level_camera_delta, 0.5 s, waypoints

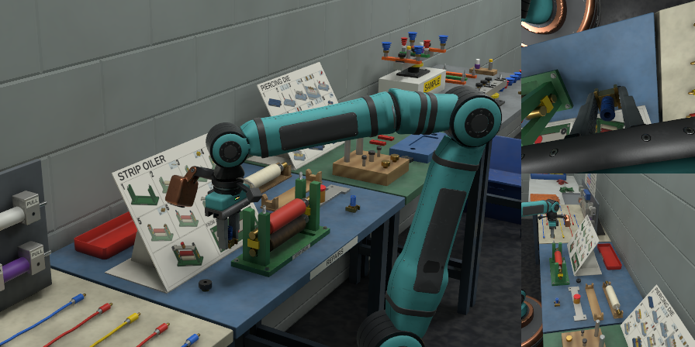R -69 770 1693, 0 100 0, -54 1 -84, 30. Base. Camera 1724, 0 34 94, 100 0 0

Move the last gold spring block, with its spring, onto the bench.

R485599468499500500470 B500500500
